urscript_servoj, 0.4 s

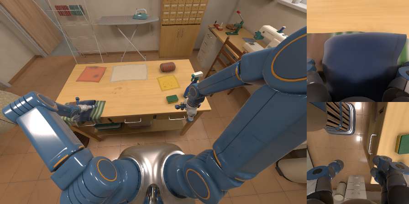R joints -20 17 -30 136 -25 28 13, 328 -231 1052, 0 0 -100, 100 0 0, 56, tips 0 -40 116, 15 39 118, -15 39 118. L joints 38 57 -12 82 112 16 -56, 532 539 872, 60 14 -79, 15 -99 -6, 115, tips 0 92 100, 15 -88 105, -15 -91 103. Torso joints 291. Camera 51 -5 1613, 56 -4 -83, -7 -100 0
servoj([-0.3518, 0.2921, -0.5259, 2.3776, -0.4304, 0.4934, 0.2244]) # right
rq_move(130) # right
set_thumb([0.000, -0.040, 0.116]) # right
set_index([0.015, 0.039, 0.118]) # right
set_middle([-0.015, 0.039, 0.118]) # right
servoj([0.6580, 1.0032, -0.2097, 1.4297, 1.9489, 0.2736, -0.9725]) # left
rq_move(0) # left
set_thumb([0.000, 0.092, 0.100]) # left
set_index([0.015, -0.088, 0.105]) # left
set_middle([-0.015, -0.091, 0.103]) # left
set_torso([0.291])

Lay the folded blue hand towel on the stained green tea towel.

servoj([-0.3511, 0.2950, -0.5242, 2.3740, -0.4279, 0.4952, 0.2234]) # right
set_index([0.015, 0.039, 0.117]) # right
servoj([0.6418, 1.0228, -0.2271, 1.4104, 1.9905, 0.2748, -1.0021]) # left
set_thumb([0.000, 0.091, 0.100]) # left
set_index([0.015, -0.091, 0.103]) # left
set_middle([-0.015, -0.091, 0.102]) # left
